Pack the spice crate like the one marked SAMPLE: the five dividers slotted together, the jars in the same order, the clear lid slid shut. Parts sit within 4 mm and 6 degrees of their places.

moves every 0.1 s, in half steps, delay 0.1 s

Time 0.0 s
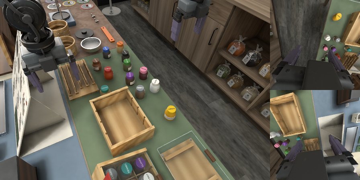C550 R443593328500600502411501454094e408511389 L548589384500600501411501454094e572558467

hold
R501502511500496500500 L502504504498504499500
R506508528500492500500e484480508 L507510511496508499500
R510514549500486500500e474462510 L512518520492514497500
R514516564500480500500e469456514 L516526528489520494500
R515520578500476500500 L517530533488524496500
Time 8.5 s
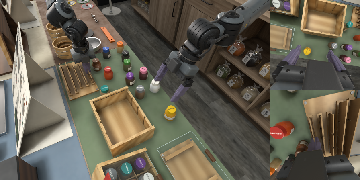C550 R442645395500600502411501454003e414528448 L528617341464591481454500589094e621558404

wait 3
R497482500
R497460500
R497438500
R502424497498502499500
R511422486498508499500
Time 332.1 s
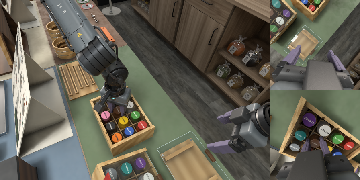C550 R487639334499600499595501469033e437532376 L560615299465591522553500585094e631535336

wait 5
R498500499500500500514
R498500499500500500506
hold
hold
hold
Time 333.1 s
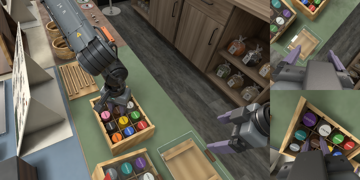C550 R487639334499600499595501468034e437532376 L560615299465591522553500585094e631535336

hold
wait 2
R499492502
R499484502
R498478499
R500472497
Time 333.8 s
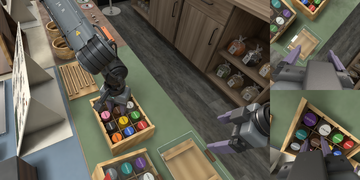C550 R487637334498600499595501468039e436531376 L560615299465591522553500585094e631535336

R500470500
R500472500
R500478500
R501484498
R502492501
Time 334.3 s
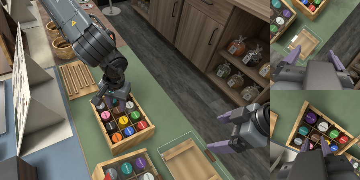C550 R487630334498600499595501468039e434528376 L560615299465591522553500585094e631535336

hold
hold
R501500506500506500540 L500502500498502499460
R504498511501514498540 L503504500498502499460e502492494
R507498518504522498540 L503506500500504497460
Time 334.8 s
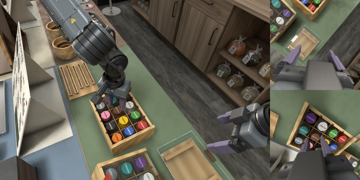C550 R487629334498600499594501467039e433528376 L560615299465591522554501584094e631535336

R507496521504528498540 L504508498498506496500e499490489
R506496525504532498539 L501510498498506496460
R508498529504534498500 L501512498496506495468e499492489
R511498529505536496500 L501512498496506495500
R511496529505536496500 L504510498495506496500e497490490
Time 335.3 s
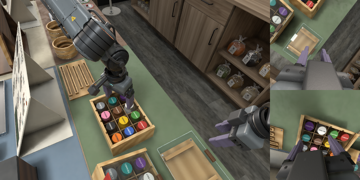C550 R489628340501600503582501443094e432531380 L560618299470593522558500581037e630532333

R509494527504536495500 L503512500497506498500
R509496527504534495500 L504512498498506496500e496490489
R509496527504534495500 L502512497496506495500
R512494527504536495500 L504510495495506496500e495492491
R512494527504536495500 L503512500495506496500
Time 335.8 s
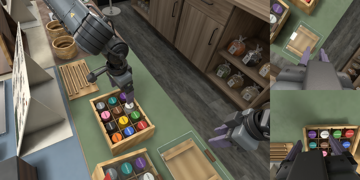C550 R491627347507600505558501419094e429534387 L561621298474595520563500578034e629530330

R511496529502536497500 L503512500496506495500
R510496526501534496500 L501512498498508496500
R508498526502534494500 L501510496497508498500
R509498525502536494500 L502510497495506496500
R510496526502536494500 L504512498496506495500
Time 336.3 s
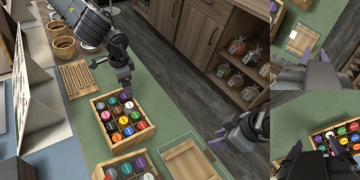C550 R494626354513599504527501404094e426536395 L562624297479596519568501574034e627530329

R512496527501534493500 L504512498496506495500
R509498525499534494500 L502510497495506496500
R509500525499536494500 L503510500497506498500
R510500523499536492500 L504510498497506498500
R508500522499534492500 L502510497495506496500
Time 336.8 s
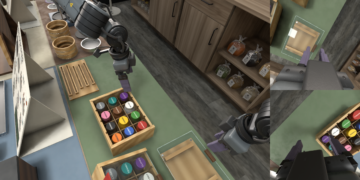C550 R496625361519598499493501400094e422538406 L563627297484597516572500569034e625530329

R510500520497534490500 L501510498495506496500
R511502519497534490500 L501510498495506496500
R511506519496534489500 L503512500495506496500
R511506519494534488500 L504512498495506496500
R511508519494534488500 L504512498496506495500
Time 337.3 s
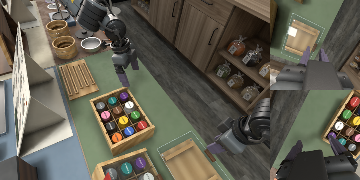C550 R498625366526596490461501408094e419538419 L564630296488598513576501565034e624531329

R511508516493532489500e491496544 L502512497495508496500
R509510515491532488500 L502510497497506498500
R507510513491534488500 L504510498497506498500
R509512515489532489500 L502510497495506496500
R509512512487532490500 L502512497495506496500
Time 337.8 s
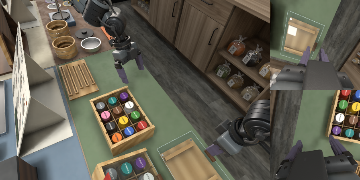C550 R500628371531591473431501427094e418538434 L565633295492599510580501560034e623531328

R507512513487532490500 L500510497495506496500
R507512513487532490500 L500510497495506496500
R506512512486532492500 L502512497495508496500
R506512512483534492500 L504512498497508498500
R506512512483534492500 L502512497496506499500
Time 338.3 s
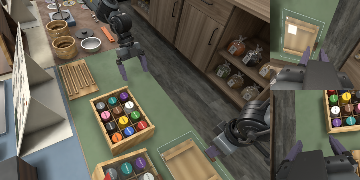C550 R501631375528585455414501449094e422540443 L565636294496600506584500555034e621532328

R505514514485532493500 L502512497494506498500
R503514512485532496500 L504512498495506496500
R501516511484532498500e552528525 L501510498495506496500
R503520510482532497500 L501510498495506496500
R501524506482528497500 L501510498496506499500
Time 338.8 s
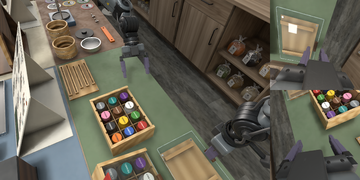C550 R502636379513575435402500480094e437548453 L566640294499600502587500549034e620533329

R500526503483522499500 L502508497496504499500
R498522499486516499500 L501506498497504498500
R500516497490510500500 L498504499
R498508496494506501500 L498502499
hold
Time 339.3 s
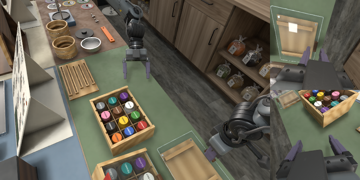C550 R502641380503565424400500497094e448553455 L566642293500600499589500546034e620533329

hold
hold
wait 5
L500502500500500500496
L499504502
L498506506
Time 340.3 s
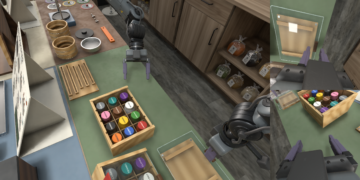C550 R502641380502565424400500497094e448553455 L567642293500600499589500546034e620533329

L498508506499500502506
L499508504
L500508503
L500510500
L500510500
